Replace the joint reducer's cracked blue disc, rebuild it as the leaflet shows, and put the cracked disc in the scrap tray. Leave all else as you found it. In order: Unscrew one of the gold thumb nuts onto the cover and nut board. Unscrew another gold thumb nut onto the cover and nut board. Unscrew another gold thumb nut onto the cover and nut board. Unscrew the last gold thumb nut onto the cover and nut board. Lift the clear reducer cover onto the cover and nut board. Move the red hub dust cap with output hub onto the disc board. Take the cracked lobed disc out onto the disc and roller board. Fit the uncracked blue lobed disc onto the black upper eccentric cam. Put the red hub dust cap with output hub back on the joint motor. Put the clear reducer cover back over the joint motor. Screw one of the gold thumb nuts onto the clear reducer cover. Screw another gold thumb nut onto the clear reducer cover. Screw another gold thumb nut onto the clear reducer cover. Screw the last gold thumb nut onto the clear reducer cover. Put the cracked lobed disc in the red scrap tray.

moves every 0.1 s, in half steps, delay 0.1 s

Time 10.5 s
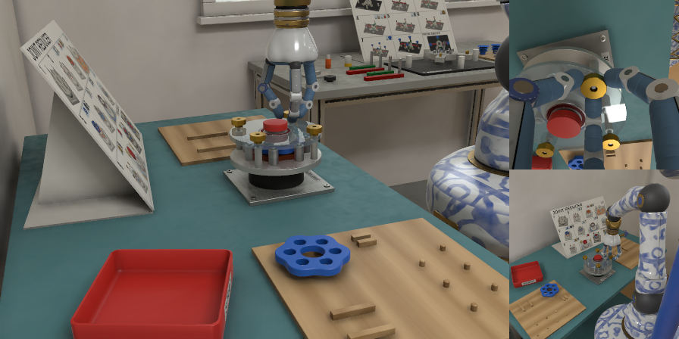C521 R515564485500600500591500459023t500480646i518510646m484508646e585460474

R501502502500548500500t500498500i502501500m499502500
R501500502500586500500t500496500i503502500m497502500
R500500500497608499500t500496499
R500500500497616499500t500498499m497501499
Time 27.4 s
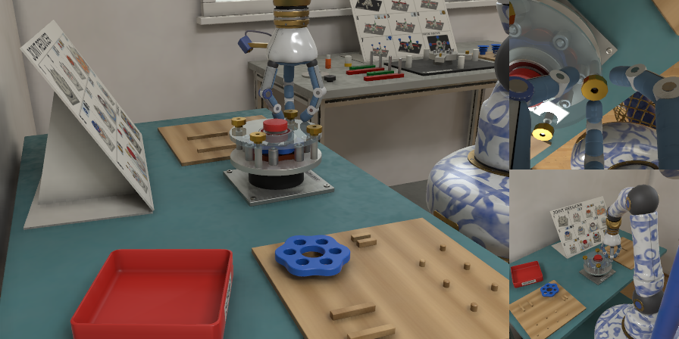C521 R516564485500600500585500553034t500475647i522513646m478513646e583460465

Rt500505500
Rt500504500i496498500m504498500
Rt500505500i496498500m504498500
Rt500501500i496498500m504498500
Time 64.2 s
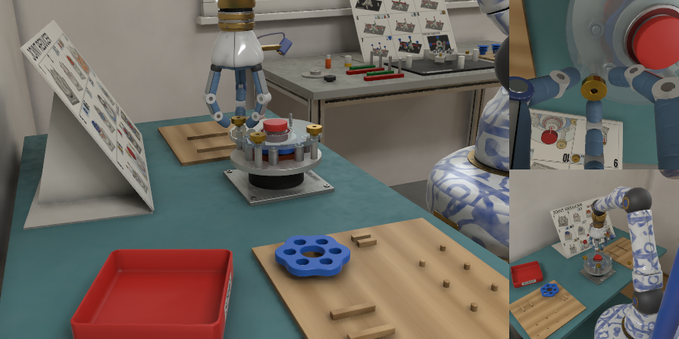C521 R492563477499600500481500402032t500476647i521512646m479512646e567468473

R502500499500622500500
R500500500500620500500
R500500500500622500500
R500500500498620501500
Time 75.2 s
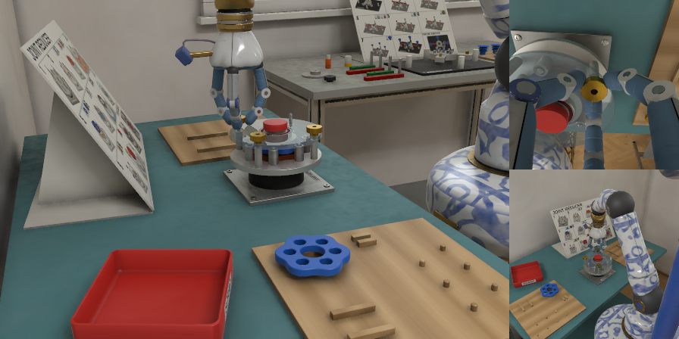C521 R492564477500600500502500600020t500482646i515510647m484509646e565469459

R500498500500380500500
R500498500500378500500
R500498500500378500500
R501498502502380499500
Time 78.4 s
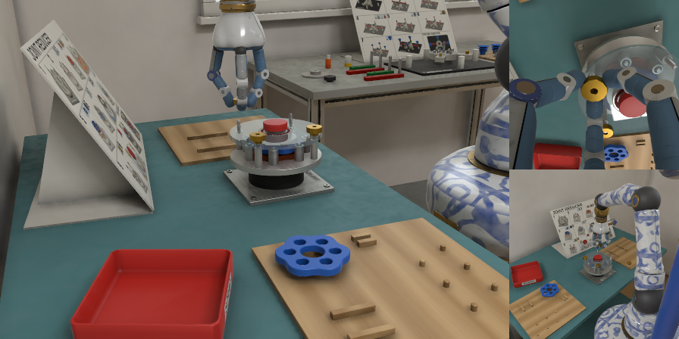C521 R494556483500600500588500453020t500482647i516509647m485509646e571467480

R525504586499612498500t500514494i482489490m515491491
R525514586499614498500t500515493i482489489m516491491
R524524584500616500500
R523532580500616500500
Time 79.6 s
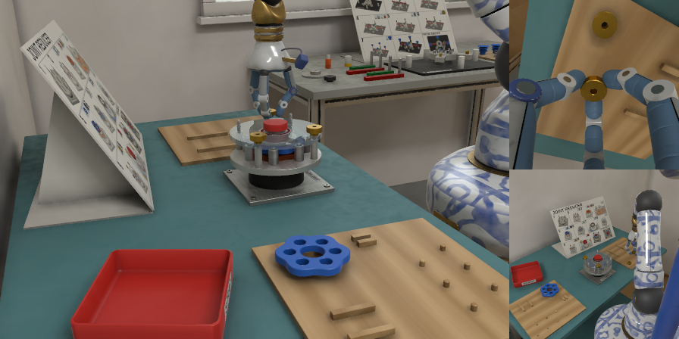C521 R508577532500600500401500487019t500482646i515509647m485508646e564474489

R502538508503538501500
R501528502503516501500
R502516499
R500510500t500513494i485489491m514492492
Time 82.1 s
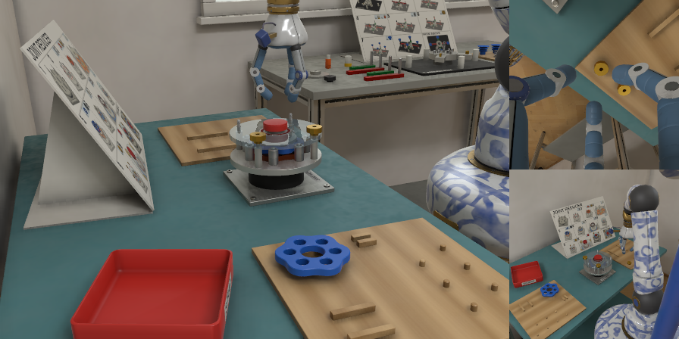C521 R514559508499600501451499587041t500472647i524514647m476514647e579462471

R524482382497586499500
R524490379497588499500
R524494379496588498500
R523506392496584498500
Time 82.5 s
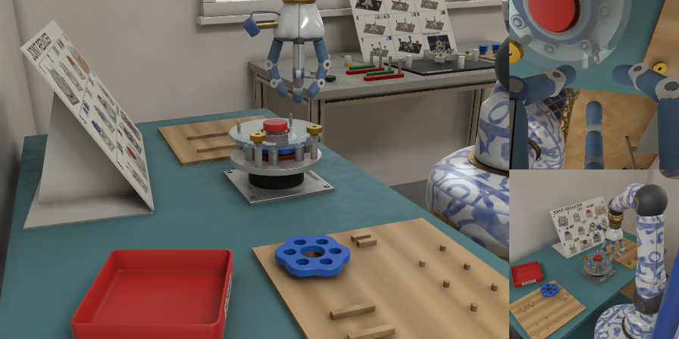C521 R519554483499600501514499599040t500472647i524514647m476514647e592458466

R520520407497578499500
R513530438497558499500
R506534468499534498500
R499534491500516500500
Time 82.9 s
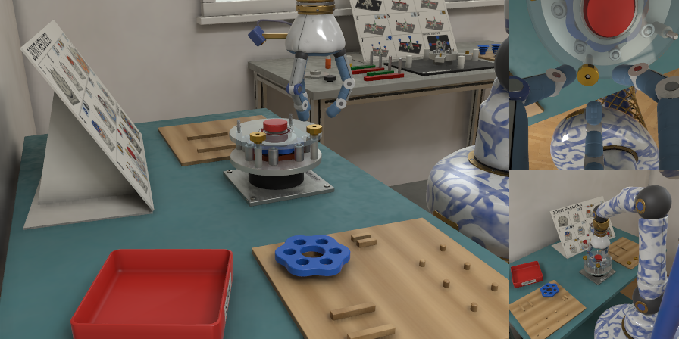C521 R523558463500600500564500577040t500472647i524514647m476514647e596457464

R500530500
R501518502
hold
R500502500
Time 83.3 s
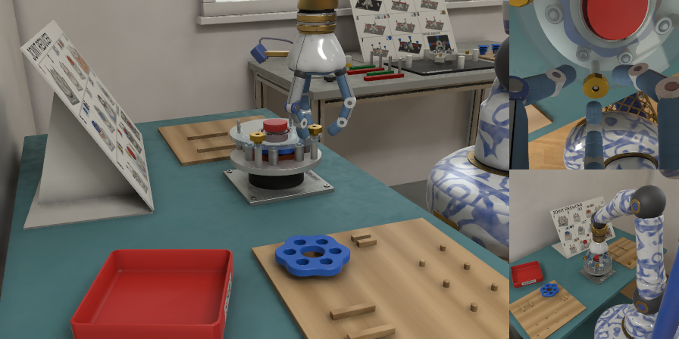C521 R523564462500600500569500572040t500472647i524514647m476514647e592458462

hold
Rt500501500i500499500
Rt500505500i496497500m504498500
hold
Rt500505500i496497500m504498500
Rt500505500i496497500m504498500
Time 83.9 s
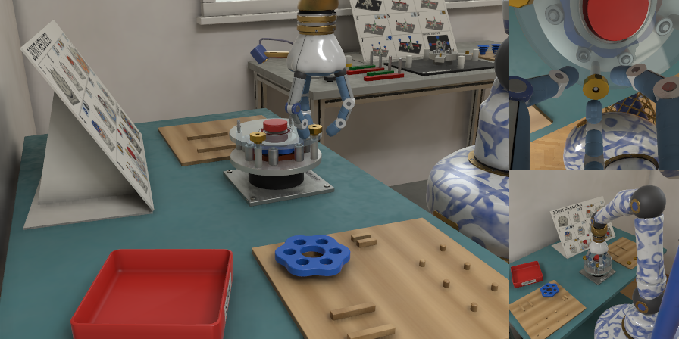C521 R523564462500600500569500572034t500475647i522513647m478513647e593458462

Rt500505500i496498500m504497500
Rt500505500i496498500m504497500
Rt500505500i499500500m504497500
Rt500501500m505498500
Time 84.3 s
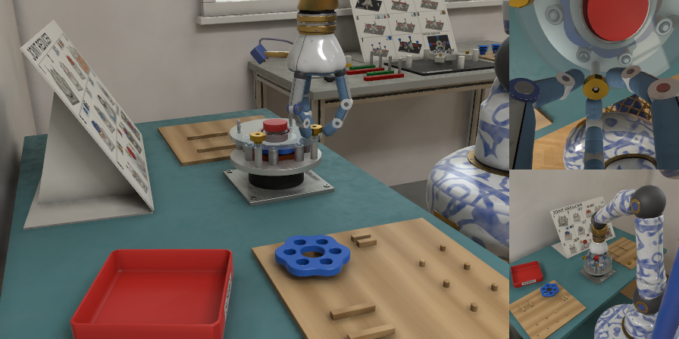C521 R523564462500600500569500572025t500481647i519511647m482510647e593458462

Rt500503498i495497498m504498498
Rt500508496i488493494m510494494
Rt500514493i482489490m516491490
Rt500514493i482489490m517491490
R500500500500470500500
R500500500500426500500t500513494
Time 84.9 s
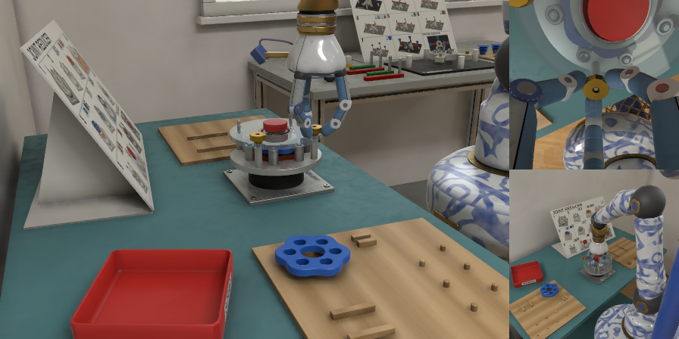C521 R523564462500600500569500572020t500483646i517510646m485508646e592458462

R501500502500396500500i483489491
R501500502500386500500m518494491
R500500500502380499500
R500500500502378499500i484488491m519495491
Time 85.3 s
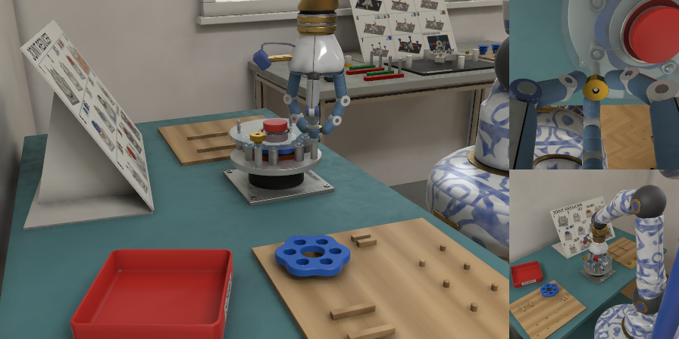C521 R524564462500600500509500600020t500484646i516511646m484506646e593458463

R498500501500378500500
R498500501500378500500
R498500501500378500500i485488491m520496491
R497500499500380500500
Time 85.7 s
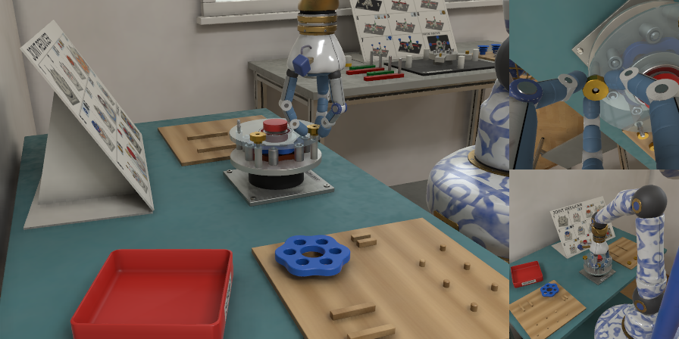C521 R524564462500600500427500569020t500484646i516510646m484506646e593458463

R497500499500380500500
R497500499501378502500
R497500499501378502500
R499500498500378500500
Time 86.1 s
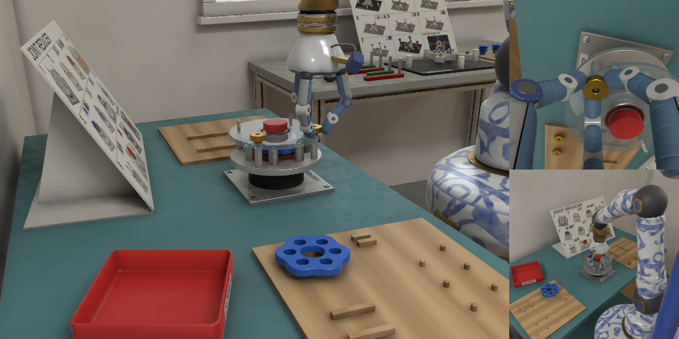C521 R524564463500600500401500486020t500483646i517510646m484507646e593458464

R498500497502380499500
R498500497502378499500m520496490
R501500497500380500500
R501500497500378500500
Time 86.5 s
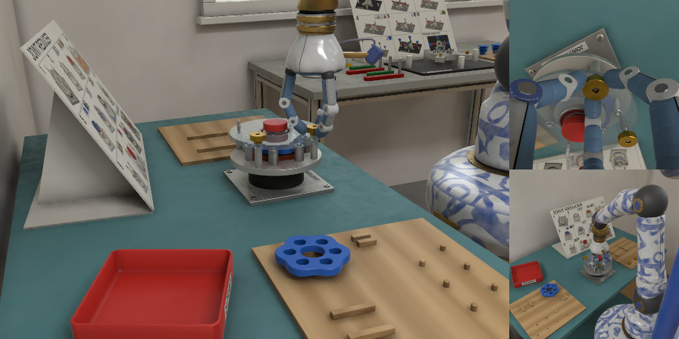C521 R523564463500600500449500414020t500483646i517509646m484508646e592458464

R501500497501380502500
R502500499501380502500
R502500499502380499500
R502500499502378499500
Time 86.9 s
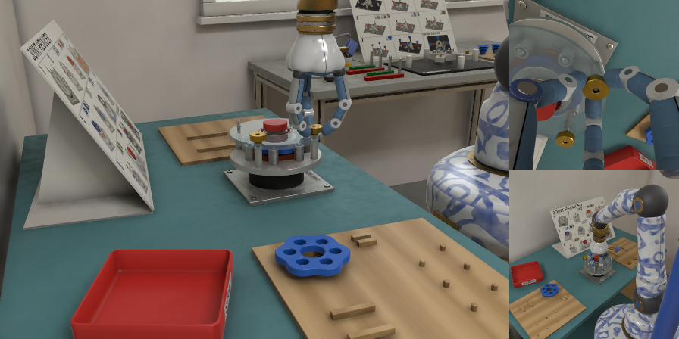C521 R523564463499600500535500406020t500483646i517509646m484508646e593458465

R503500501500382500500
R503500501500388500500
R504500502500418500500
R504500502500462500500
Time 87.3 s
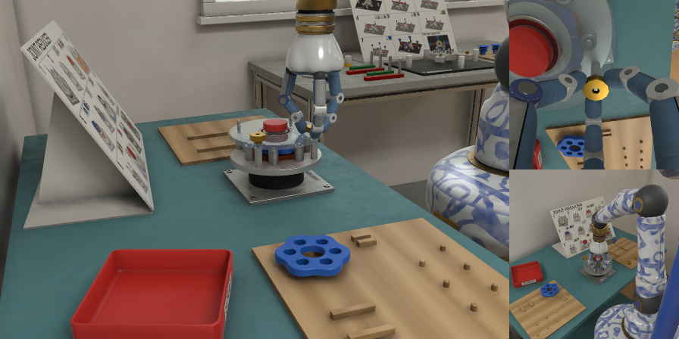C521 R523564462500600499595500468020t500483646i517509646m484508646e592458465

hold
hold
Rt500509496i488492494m513496494
R504500502500504500500t500503499i496498499m504499499
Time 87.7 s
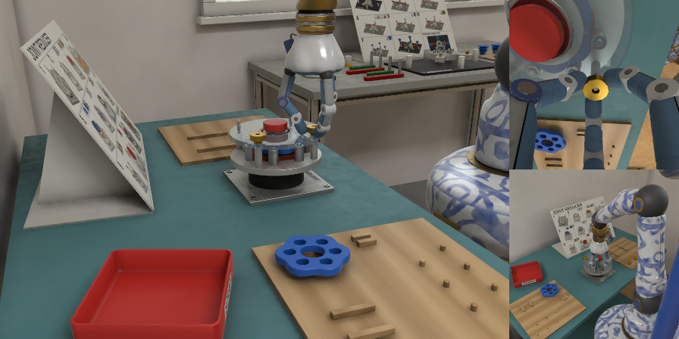C521 R523564462500600499599500484020t500483646i517509646m484508646e592458465

R502500503500506500500t500499500i501500500m500501500
R502500503502514499500t500499500i501501500m499501500
R501500502500548500500t500499500i502501500
R503500501500586500500t500498499i503501500m499501499
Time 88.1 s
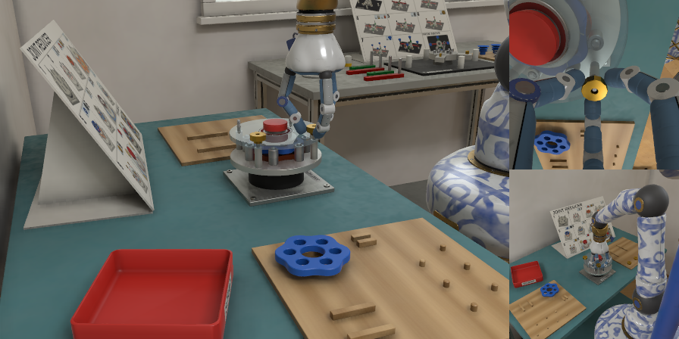C521 R523564463500600500597500476024t500481647i518510646m482509647e592458465

R502500499500610500500t500496499i503502500m498502499
R500500500499618498500i501501500m497502499
R498500501497620499500
R500500500498622501500t500498500i501500500m498501500
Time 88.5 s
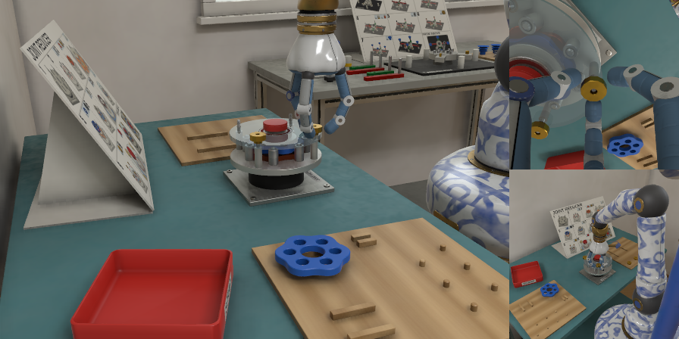C521 R523564463500600500549500413030t500477646i521511646m480511646e593458465

R500500500500620500500t500498501i501501500m499501501
R500500500500620500500
R500500500499622498500
R500500500497622499500
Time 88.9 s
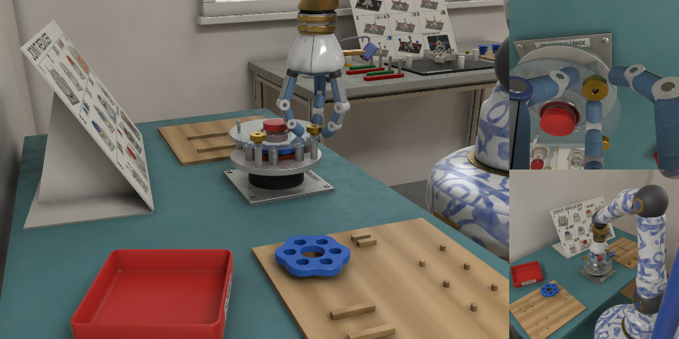C521 R523564463500600500463500407033t500475646i521512646m478512646e593458465

R500500500498622501500
R500500500500622500500
R500500500500620500500
R500500500498620501500
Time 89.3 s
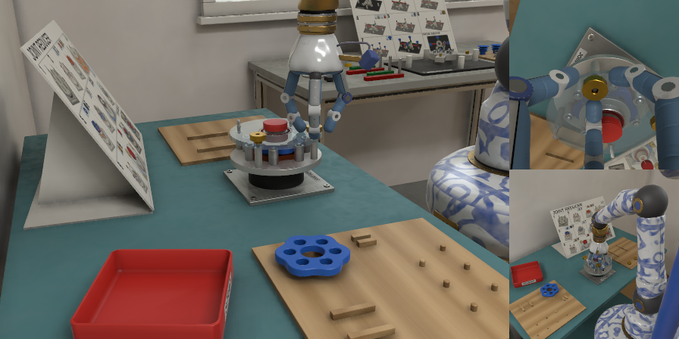C521 R523564463500600501404500472034t500475647i521512646m478512647e593458464

R502500499498620501500
R500500500497620499500
R500500500497620499500
R500500500500622500500
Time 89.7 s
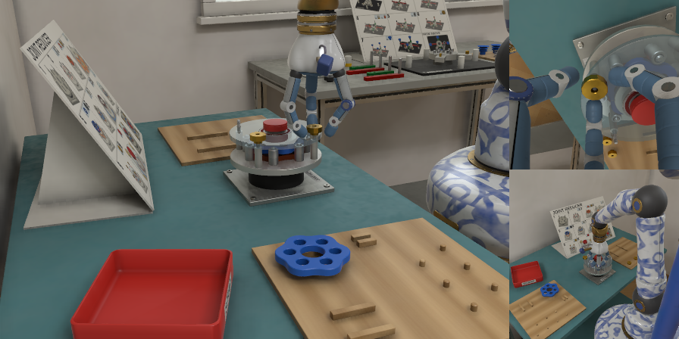C521 R523564463500600500418500557034t500475647i521512646m479512646e593458464

R500500500500620500500
R499500498498620501500
R500500500498622501500
R502500499500622500500
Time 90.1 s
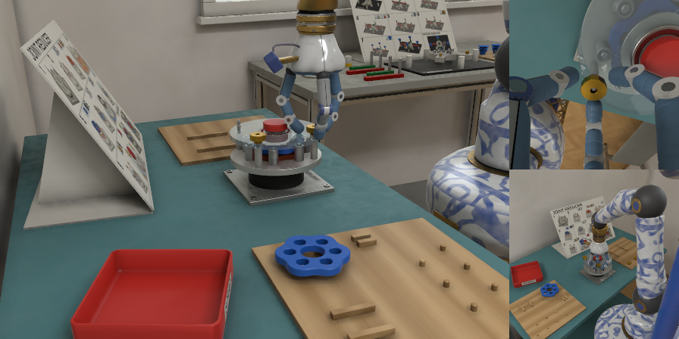C521 R523564463500600500494500600034t500475647i521512646m479512646e592458463

R500500500500614500500
R500502500498602501500
R500500500498562501500
hold
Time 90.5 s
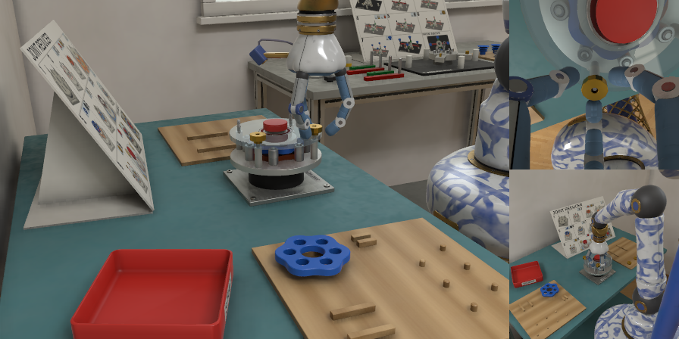C521 R524564462500600500566500575033t500475647i521512646m478512646e593458463

hold
hold
Rt500503500i499499500m502499500
Rt500505500i497498500m504498500
Rt500505500m504498500
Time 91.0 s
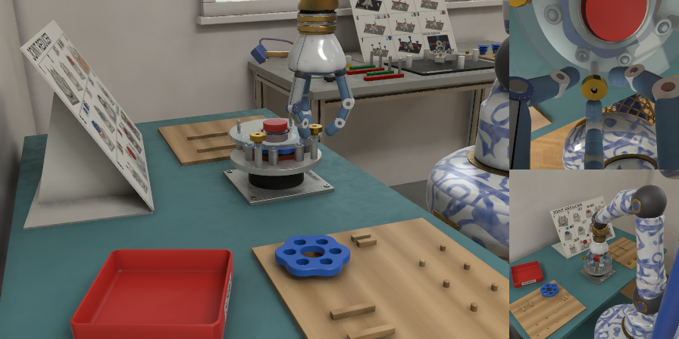C521 R523564462500600500569500573032t500477647i521512646m479512647e593458463

Rt500505500i497498500m504498500
Rt500505500i497498500m504498500
Rt500500499i496498501m504498500
Rt500502499i499500500m502499499
Rt500506497i494497497m507496496
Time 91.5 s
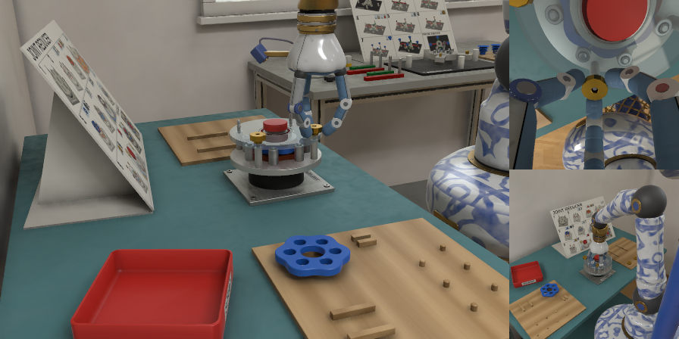C521 R523564462500600500568500573024t500480647i518510647m483510647e593458463

R500502500t500512495i489494493m512493493
Rt500514494i486492492m515492492
R501500502500494500500
R501500502502456499500t500512495
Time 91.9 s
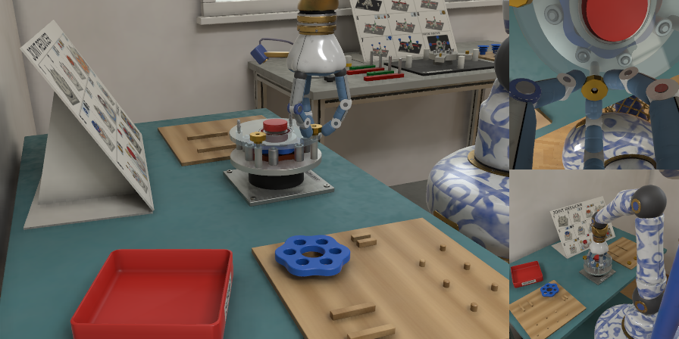C521 R523564462500600500568500573021t500482646i516510646m484509646e593458463

R501500502502412499500
R501500502502388499500
R501500502500382500500
R500500500500380500500
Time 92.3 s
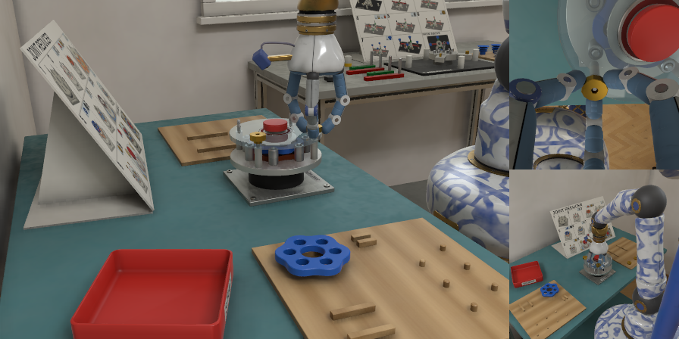C521 R523564462500600500510500599020t500482646i516509646m485509646e593458463

R500500500502380499500
R500500500502380499500
R500500500500380500500
R500500500500380500500
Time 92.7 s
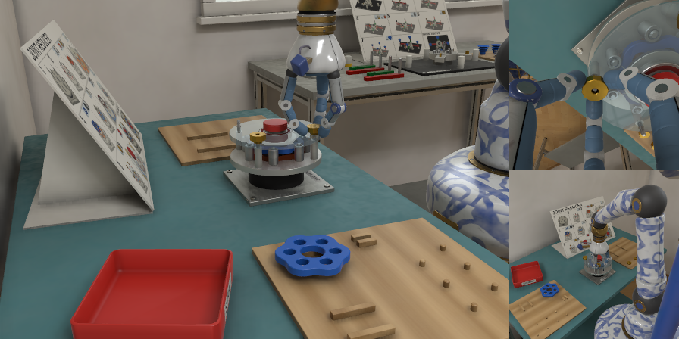C521 R524564463500600500429500570020t500482646i516510646m485509646e592458463

R500500500501380502500
R500500500501378502500
R500500500502380499500
R500500500502380499500
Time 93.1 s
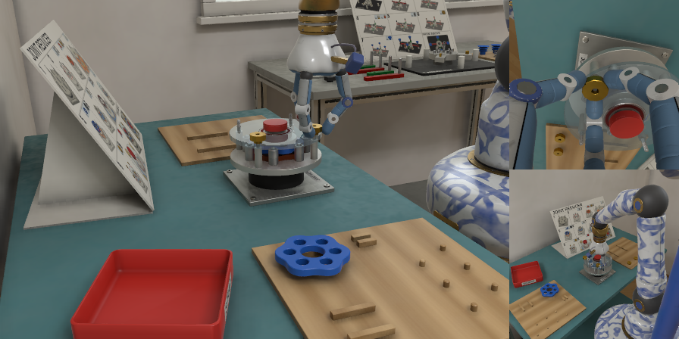C521 R524564463499600500401499488020t500483646i516510646m485509646e593458464

R500500500500378500500
R500498500500380500500
R500500500502378499500i488491493m514491492
R500500500503380501500
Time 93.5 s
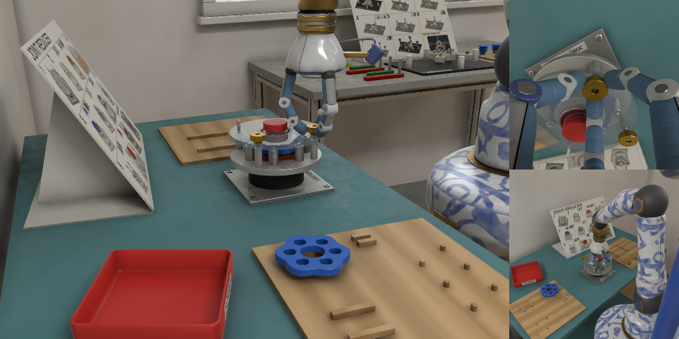C521 R523564463500600500447500415020t500483646i516510646m484509646e593458465

R500500500501380502500
R500500500500380500500
R500500500502380499500
R502500499502378499500
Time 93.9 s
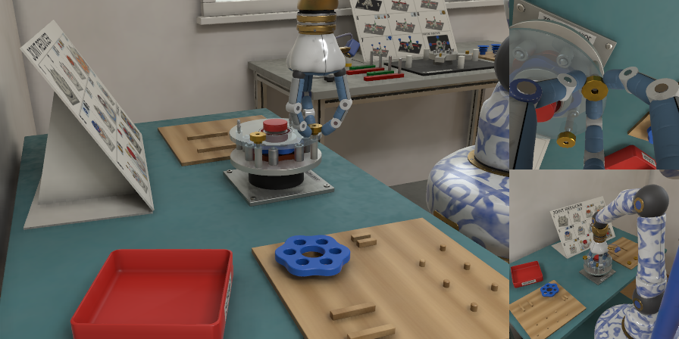C521 R523564463500600500533500406020t500483646i516509645m484509646e593458465

R502498499500380500500
R501500502500384500500
R501500502501396502500
R501500502500434500500
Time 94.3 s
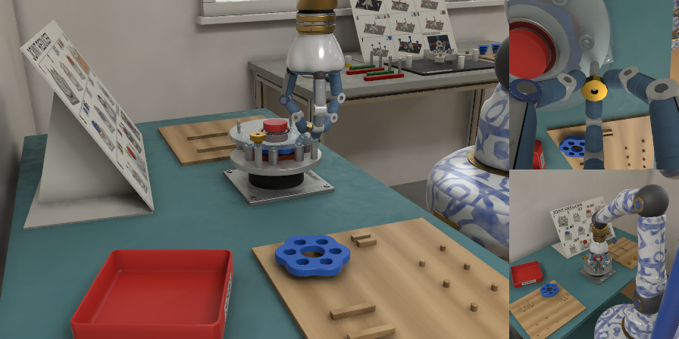C521 R523564463500600500594500465020t500482646i516509645m484509646e592458465

hold
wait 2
Rt500506497i494496497m507496496
R501500502500502500500t500501500i499500500m501500500
R501500502500504500500t500499500i501500500m499500500
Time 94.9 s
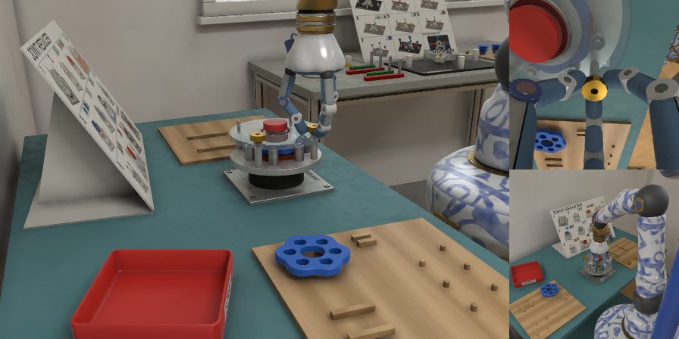C521 R523564463500600499599500484021t500482646i516509645m484509646e592458465

R500500500500514500500t500499500i502501500m499501500
R500500500500548500500t500498500i502501500m499501500
R500500500500586500500t500497500i502502500m498501500
R500500500500608500500t500496500i502501500m497501500
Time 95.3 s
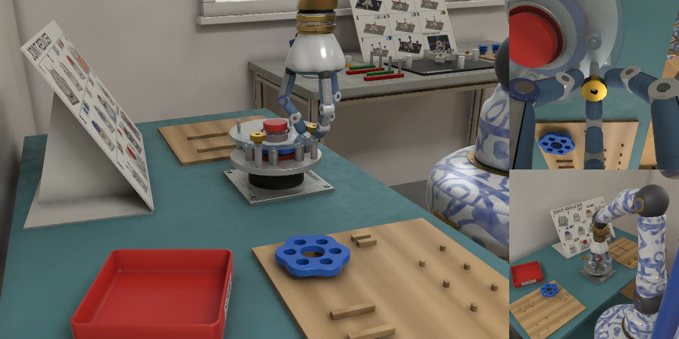C521 R523564463500600499595500468025t500480647i518510646m482510646e592458465

R500500500500618500500t500496500i501500500
R500500500500620500500
R500500500497618499500
R500500500497622499500t500501500
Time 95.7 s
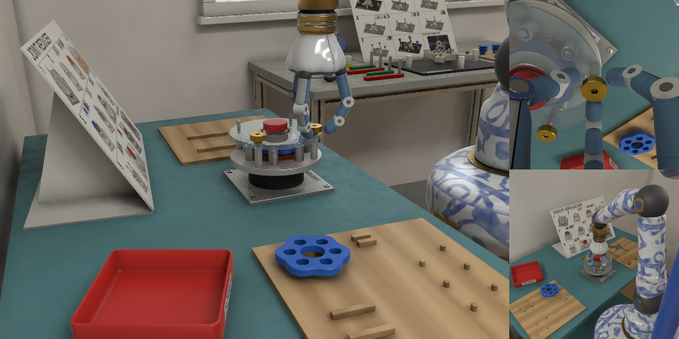C521 R523564463500600500539500408031t500476647i520511646m480511646e593458465

R500500500500622500500
R500500500500620500500
R500500500498620501500
R500500500497620499500
